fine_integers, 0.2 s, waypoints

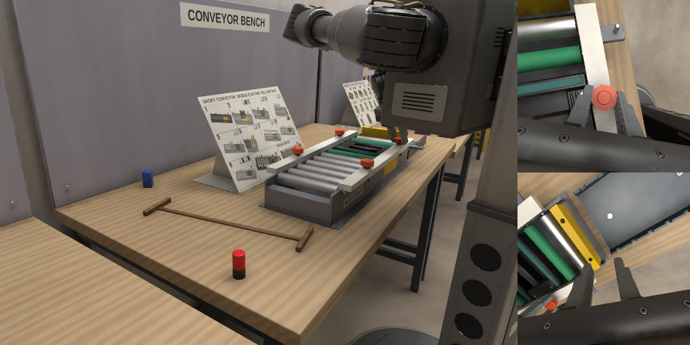R 410 -340 1047, 0 0 -100, 0 -100 0, 30. L 278 -155 941, -4 -47 -88, -100 8 0, 30. Base. Camera -357 888 1214, 76 -56 -33, -60 -80 1
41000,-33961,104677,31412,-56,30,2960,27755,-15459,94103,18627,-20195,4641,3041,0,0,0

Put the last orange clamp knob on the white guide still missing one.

41008,-33953,104677,31410,-56,32,2960,27766,-15480,94088,18625,-20199,4640,4441,22,0,0
